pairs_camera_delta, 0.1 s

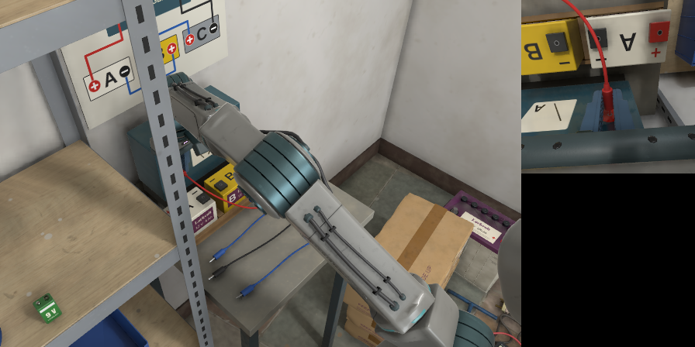R -182 -10 1073, -7 64 76, -70 51 -50, 12. Base. Camera 907, -1 -70 -72

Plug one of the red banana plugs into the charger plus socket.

position x=-2 y=-3 z=+1 rotation rx=+0.1 ry=+0.0 rz=+0.1 grip=-11
